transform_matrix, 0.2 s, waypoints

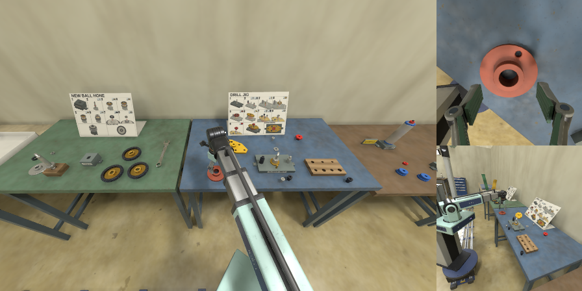R 413 494 70, 0 0 -100, 100 -6 0, 73. Base. Camera 22 216 716, 58 40 -71, 56 -83 0
matrix: 0.064 0.998 -0.002 0.413 0.998 -0.064 -0.001 0.494 -0.001 -0.002 -1.000 0.070; gripper: 0.073
base: 0.000 0.000 0.000

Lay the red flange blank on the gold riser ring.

matrix: 0.089 0.996 -0.004 0.413 0.996 -0.089 0.003 0.494 0.003 -0.004 -1.000 0.043
